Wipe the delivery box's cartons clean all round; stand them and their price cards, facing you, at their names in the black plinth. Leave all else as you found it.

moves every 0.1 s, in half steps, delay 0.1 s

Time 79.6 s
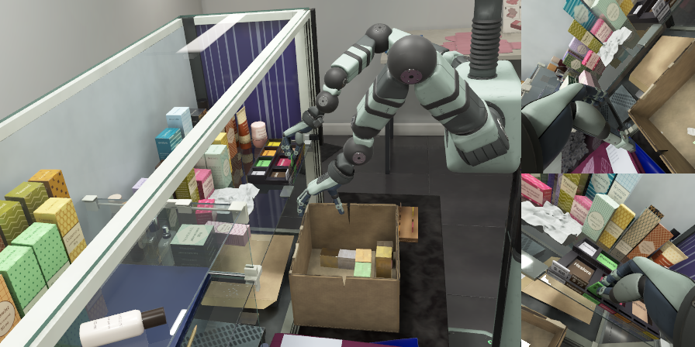C529 R503691618485595474405494531000t512533605i517544606m503546605r489539602e581619667 L520690534500600500597500477081t513510603i518411604m503411605r489410602e566585493

R504500504494500500500
R504500502494500502500
hold
hold
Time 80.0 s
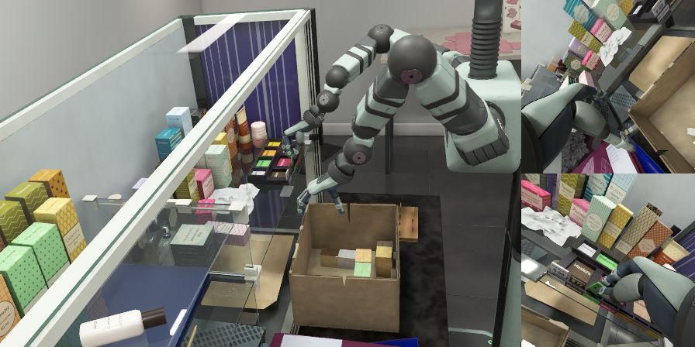C529 R503691619484594469405494532000t512533605i517544606m503547605r489539602e582620669 L520690534500600500597500477081t513510603i518411604m503411605r489410602e566585493

hold
hold
hold
hold
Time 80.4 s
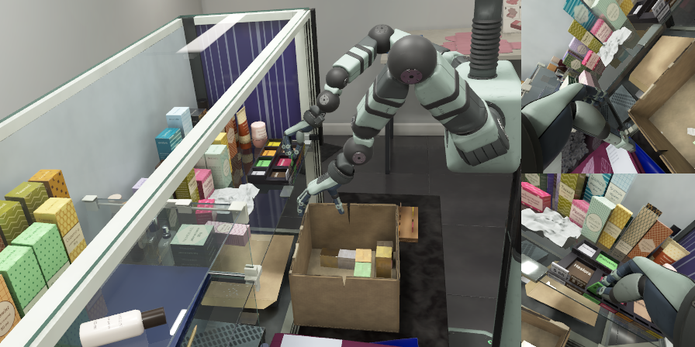C529 R503691619484594469405494531000t512533605i517544606m503547605r489539602e582620669 L520690534500600500597500477081t513510603i518411604m503411605r489410602e566585493

hold
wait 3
R504500500
hold
R504498500
